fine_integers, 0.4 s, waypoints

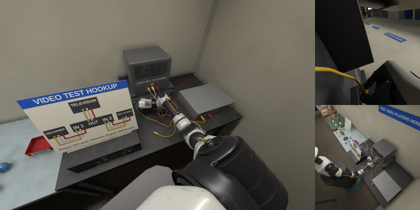R 596 -279 52, 71 26 -65, 17 83 53, 0, tips 15 37 125, 16 59 126, 7 44 66, -10 42 58, -22 41 53. Base. Head -38 45. Camera 67 -55 669, 53 -43 -73, -62 -79 1
59602,-27947,5189,4771,22991,5750,0,1458,3685,12474,1629,5898,12613,665,4440,6554,-1042,4223,5807,-2179,4088,5300,0,0,0,-6668,7897

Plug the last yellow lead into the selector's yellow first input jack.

60457,-26440,5058,5238,22705,6260,0,1569,4446,12251,1722,5159,12400,664,4440,6565,-1057,4246,5790,-2144,4081,5312,4,12,-2,-6662,7898
